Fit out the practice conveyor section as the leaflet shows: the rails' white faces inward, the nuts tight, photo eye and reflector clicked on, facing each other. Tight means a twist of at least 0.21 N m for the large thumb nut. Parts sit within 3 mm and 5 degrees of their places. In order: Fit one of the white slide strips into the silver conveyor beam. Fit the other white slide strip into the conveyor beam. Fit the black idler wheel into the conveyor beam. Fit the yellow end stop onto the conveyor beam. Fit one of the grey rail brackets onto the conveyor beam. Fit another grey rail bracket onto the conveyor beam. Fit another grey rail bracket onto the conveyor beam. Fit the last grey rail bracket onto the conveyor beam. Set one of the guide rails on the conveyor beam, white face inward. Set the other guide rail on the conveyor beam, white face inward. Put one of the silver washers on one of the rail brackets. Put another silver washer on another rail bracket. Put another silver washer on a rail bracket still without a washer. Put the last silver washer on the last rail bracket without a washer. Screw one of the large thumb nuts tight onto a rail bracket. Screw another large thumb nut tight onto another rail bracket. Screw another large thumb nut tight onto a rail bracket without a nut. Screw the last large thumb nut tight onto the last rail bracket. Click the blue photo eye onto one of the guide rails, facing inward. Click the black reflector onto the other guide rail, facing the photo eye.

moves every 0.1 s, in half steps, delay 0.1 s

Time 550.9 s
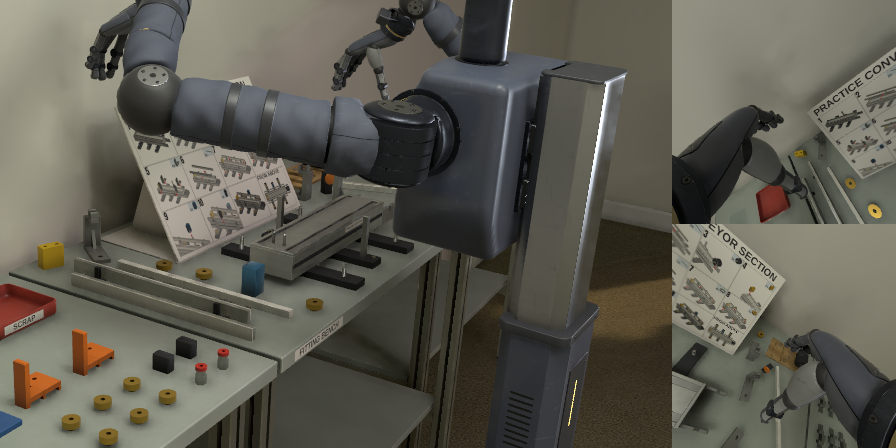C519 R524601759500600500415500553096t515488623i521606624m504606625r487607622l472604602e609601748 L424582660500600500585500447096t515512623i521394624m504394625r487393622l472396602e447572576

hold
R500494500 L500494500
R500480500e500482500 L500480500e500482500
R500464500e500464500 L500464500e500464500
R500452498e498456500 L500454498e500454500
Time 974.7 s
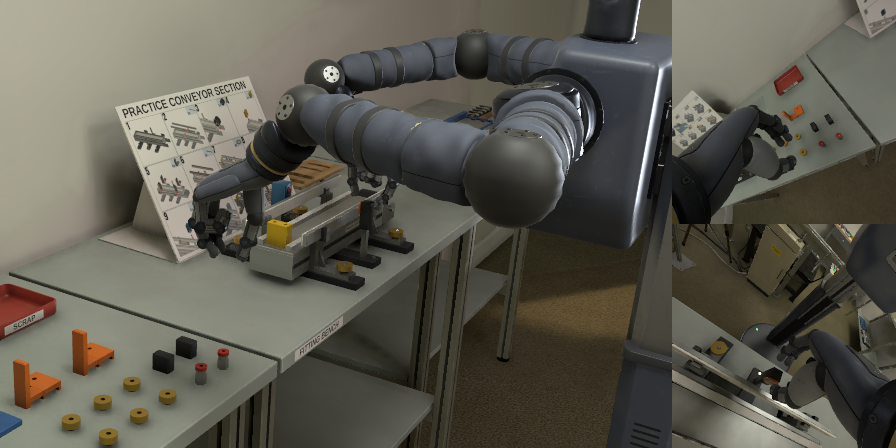C519 R528630681497600503589504455037t515521624i524572625m507573626r490540566l478539560e576571718 L477612547500600500592500460021t515472625i524435625m506436625r490460566l479461560e550561474

R557448559498554500500
R559462563498562500500
R555470559498566500500
R553472555498566500500
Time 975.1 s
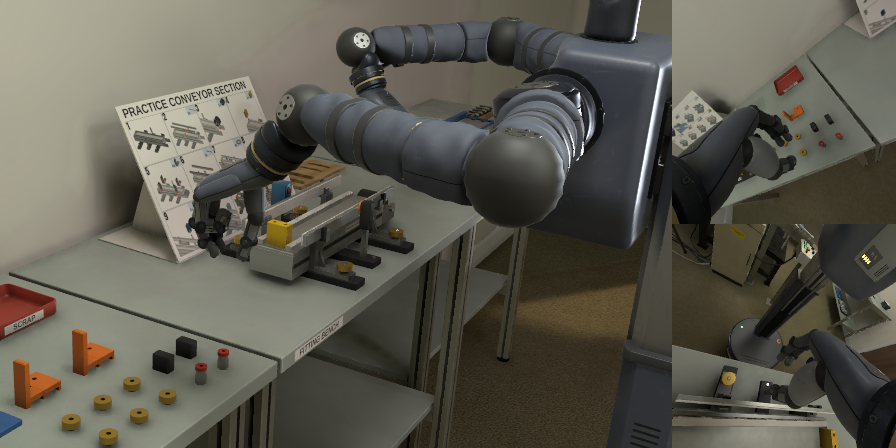C519 R540619692498600503567503426037t515521624i524572625m507573626r490540566l478539560e595566729 L477612547500600500592500460021t515472625i524435625m506436625r490460566l479461560e550561474

R553474555498566500500e613488524 L500500498
R555474555498562500500
R555474555498554500500
R547478549498544500500
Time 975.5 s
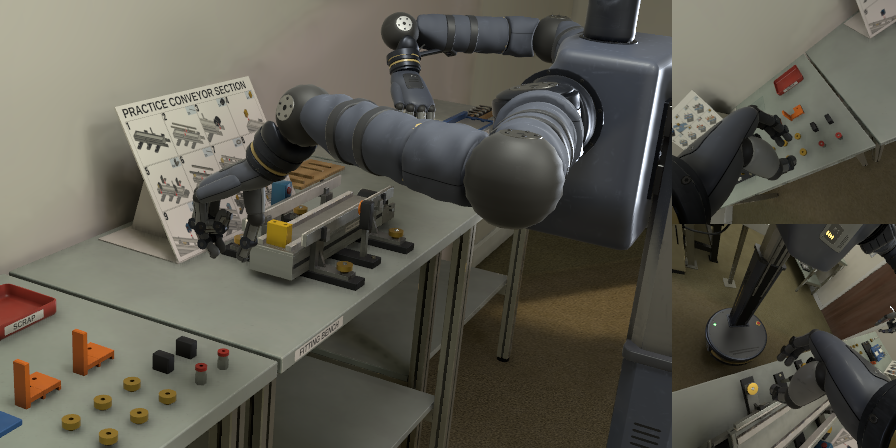C519 R551613704499600502523502403037t515521624i524572625m507573626r490540566l478539560e620564734 L477612547500600500592500460021t515472625i524435625m506436625r490460566l479461560e550561474

R535484537498530500500
R521490524500516500500
R510494512
R502498504500502498500
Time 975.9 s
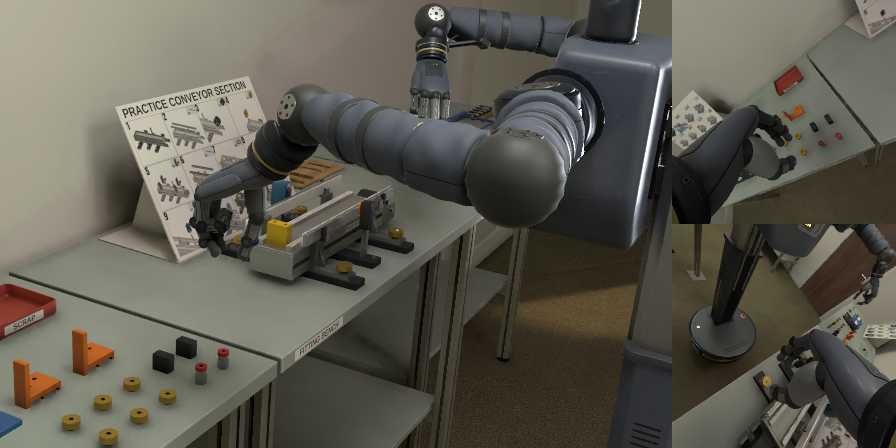C519 R559610712499600501500501400037t515521624i524572625m507573626r490540566l478539560e634564734 L477612547500600500592500460021t515472625i524435625m506436625r490460566l479461560e550561474

hold
hold
hold
hold
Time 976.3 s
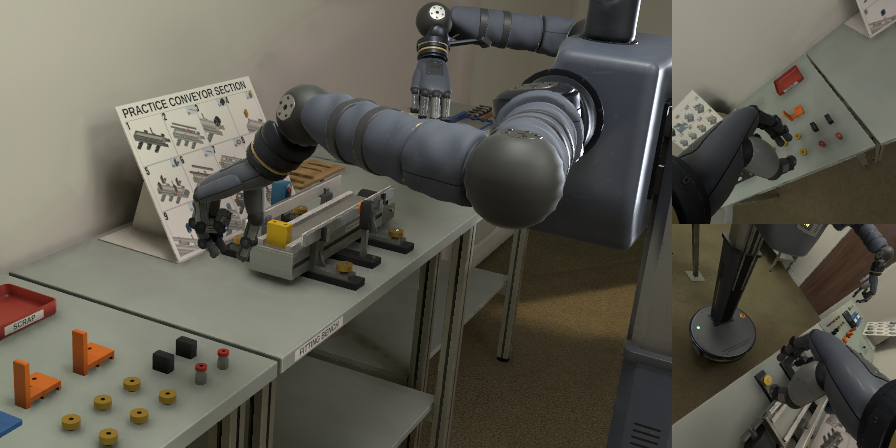C519 R560609713500600501498501400037t515521624i524572625m507573626r490540566l478539560e634564734 L477612547500600500592500460021t515472625i524435625m506436625r490460566l479461560e550561474

hold
hold
hold
hold
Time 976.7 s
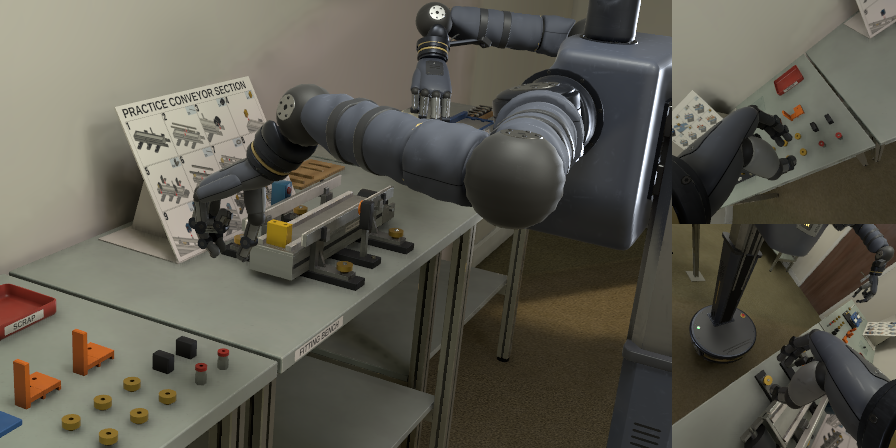C519 R560609713500600501498501400037t515521624i524572625m507573626r490540566l478539560e634564734 L477612547500600500592500460021t515472625i524435625m506436625r490460566l479461560e550561474

hold
hold
hold
hold
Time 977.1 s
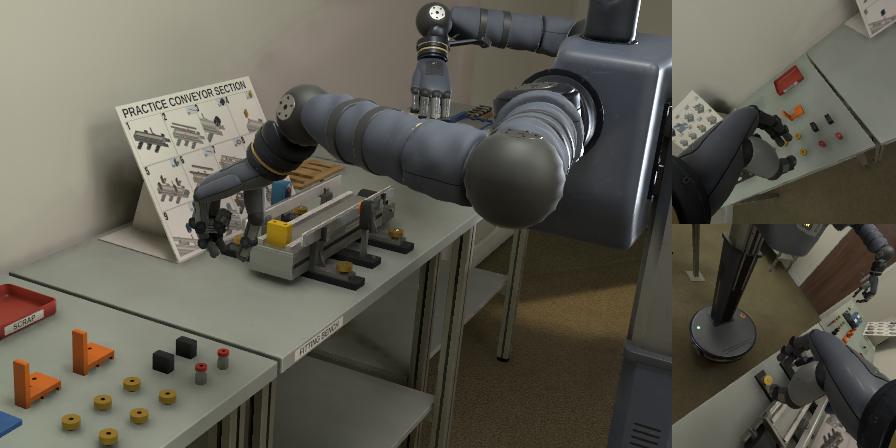C519 R560609713500600501498501400037t515521624i524572625m507573626r490540566l478539560e634564734 L477612547500600500592500460021t515472625i524435625m506436625r490460566l479461560e550561474

done
